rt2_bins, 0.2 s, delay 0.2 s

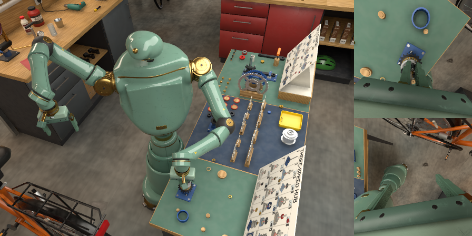R 306 -420 1269, 0 0 -100, 0 -100 0, 110. L 486 70 962, 0 0 -100, -26 -97 0, 12. Base. Camera 1147 38 2143, -68 4 -73, 13 99 -8

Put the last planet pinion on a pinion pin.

0 128 128 128 128 128 128 0 128 128 128 128 128 128 238 128 128 128
